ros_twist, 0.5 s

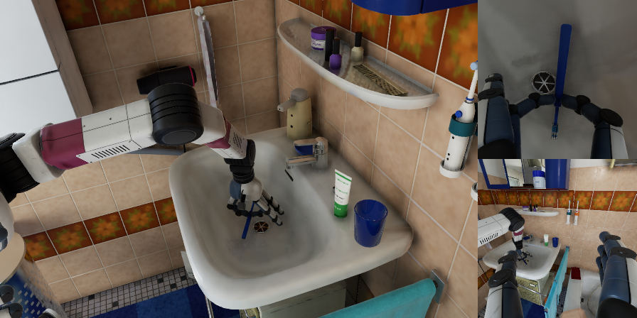R 438 11 535, 47 88 -7, 88 -46 10, 126, tips 0 -75 145, 23 74 147, 0 74 147, -23 74 147. L 386 641 42, 4 2 -100, -96 -26 -4, 6, tips 0 14 128, 23 -89 140, 0 -10 130, -23 -88 141. Camera 825 -94 846, -43 70 -57, 88 47 -10

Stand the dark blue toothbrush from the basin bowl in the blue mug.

right_twist: {linear: {x: 0.000, y: 0.000, z: 0.000}, angular: {x: 0.00, y: 0.00, z: 0.00}}
right_gripper: {position: 0.126}
right_thumb: {thumb_x: 0.000, thumb_y: 0.000, thumb_z: 0.000}
right_index: {index_x: 0.000, index_y: 0.000, index_z: 0.000}
right_middle: {middle_x: 0.000, middle_y: 0.000, middle_z: 0.000}
right_ring: {ring_x: 0.000, ring_y: 0.000, ring_z: 0.000}
left_twist: {linear: {x: 0.096, y: -0.036, z: 0.209}, angular: {x: 0.50, y: -0.04, z: -0.39}}
left_gripper: {position: 0.000}
left_thumb: {thumb_x: 0.000, thumb_y: 0.000, thumb_z: 0.000}
left_index: {index_x: 0.000, index_y: 0.003, index_z: 0.003}
left_middle: {middle_x: 0.000, middle_y: 0.000, middle_z: 0.000}
left_ring: {ring_x: 0.000, ring_y: 0.000, ring_z: 0.000}
